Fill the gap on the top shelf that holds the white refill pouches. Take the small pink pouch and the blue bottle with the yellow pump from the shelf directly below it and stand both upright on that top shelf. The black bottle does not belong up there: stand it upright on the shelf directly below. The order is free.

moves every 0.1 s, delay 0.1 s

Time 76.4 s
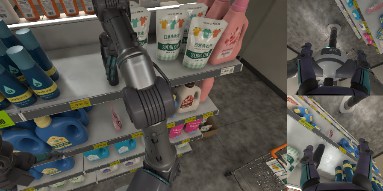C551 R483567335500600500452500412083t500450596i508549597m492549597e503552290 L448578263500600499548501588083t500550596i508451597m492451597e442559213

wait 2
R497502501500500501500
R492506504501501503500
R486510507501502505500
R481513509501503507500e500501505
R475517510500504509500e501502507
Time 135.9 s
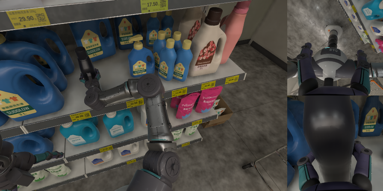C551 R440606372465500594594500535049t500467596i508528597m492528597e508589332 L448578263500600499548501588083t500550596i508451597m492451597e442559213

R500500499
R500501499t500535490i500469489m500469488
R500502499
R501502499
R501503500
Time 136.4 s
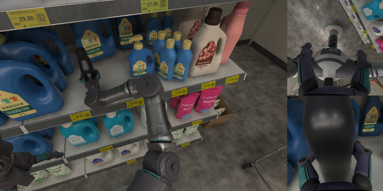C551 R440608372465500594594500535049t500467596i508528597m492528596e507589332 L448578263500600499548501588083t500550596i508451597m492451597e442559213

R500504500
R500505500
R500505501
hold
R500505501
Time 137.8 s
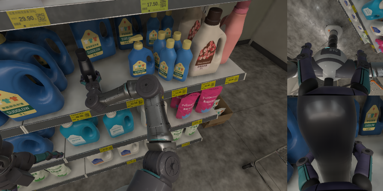C551 R440610372465500594594500535054t500465595i508530597m492530596e507590333 L448578263500600499548501588083t500550596i508451597m492451597e442559213

Rt500493500i500509500m500509500
Rt500491500i500511500m500511500
Rt500491500i500512500m500512500
Rt500492501i500512500m500512500
Rt500494501
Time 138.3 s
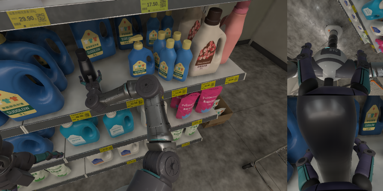C551 R440610372465500594594500535077t500455596i508543597m492543597e507590333 L448578263500600499548501588083t500550596i508451597m492451597e442559213

Rt500497500
hold
hold
hold
R502499495
R503499489
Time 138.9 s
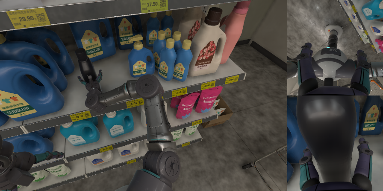C551 R440610372465500594594500535083t500450596i508549597m492549597e507590333 L448578263500600499548501588083t500550596i508451597m492451597e442559213

R505499485
R506498483
R507497482
R507497481
R508496480
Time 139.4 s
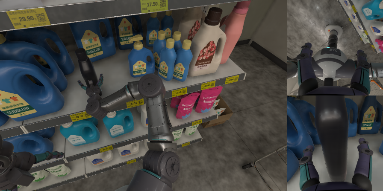C551 R443609363465500594594500535083t500450596i508549597m492549597e509589332 L448578263500600499548501588083t500550596i508451597m492451597e442559213

R508494481
R508494485
R509493489
R514492493
R520490497
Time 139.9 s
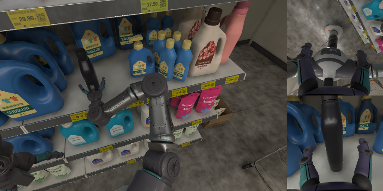C551 R447606356465500594594500535083t500450596i508549597m492549597e511588332 L448578263500600499548501588083t500550596i508451597m492451597e442559213

R526488502500501500500
R529488505
R529489507500501500500
R528490510500502500500
R526491513
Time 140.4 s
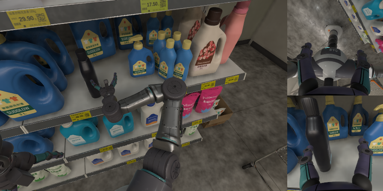C551 R462600357467500594594500533083t500450596i508549597m492549597e527594333 L448578263500600499548501588083t500550596i508451597m492451597e442559213

R525492515
R524493517500501500500e520537494 Le500500501
R524493518501502500500
R525493519
R524494518500501500500
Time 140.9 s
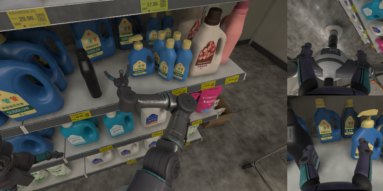C551 R475596366469500595595500531083t500450596i508549597m492549597e540613330 L448578263500600499548501588083t500550596i508451597m492451597e442559213

R524496518500501500500
R525496517500501500500
R525496516500501500500
R525497515500501500500
R524498515500501500500
